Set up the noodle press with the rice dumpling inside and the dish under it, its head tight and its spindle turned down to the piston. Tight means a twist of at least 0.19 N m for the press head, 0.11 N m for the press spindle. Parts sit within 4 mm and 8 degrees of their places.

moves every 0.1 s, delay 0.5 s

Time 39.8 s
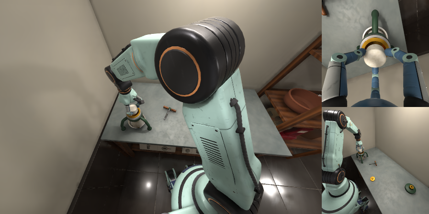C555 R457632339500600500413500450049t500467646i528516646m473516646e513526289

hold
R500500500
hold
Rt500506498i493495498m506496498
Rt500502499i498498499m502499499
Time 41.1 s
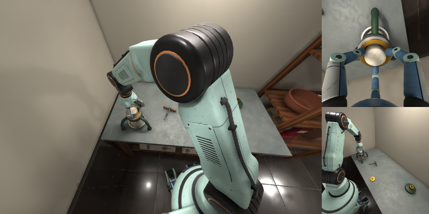C555 R456637339500600500413500450055t500463646i531518646m470517646e511528290

hold
hold
R500499500
R500495500
R500490499
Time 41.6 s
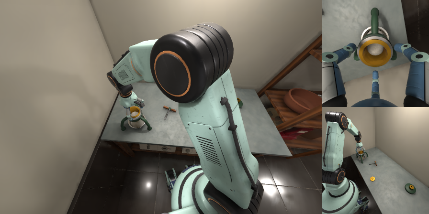C555 R456637339500600500413500450099t500442647i550529647m450529647e511528290

R501482499
R501476499
R501478500
R501483500
R501491501
R500496501
R499499501
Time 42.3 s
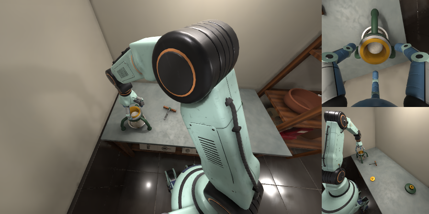C555 R457631339500600500413500450099t500442647i550529647m450529647e513525288

hold
hold
R500499500
hold
R500500500
